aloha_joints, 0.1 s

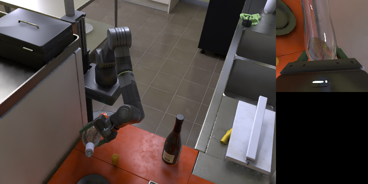R joints 49 50 67 -49 80 -126, 291 -580 130, -65 -38 -65, -73 9 68, 79. Torso joints 455. Camera 733 -1199 1106, -26 69 -68, 91 40 7
[0.849, 0.869, 1.171, -0.857, 1.403, -2.196, 0.72, 0.455]

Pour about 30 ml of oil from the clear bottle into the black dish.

[0.848, 0.865, 1.172, -0.857, 1.403, -2.202, 0.63, 0.455]
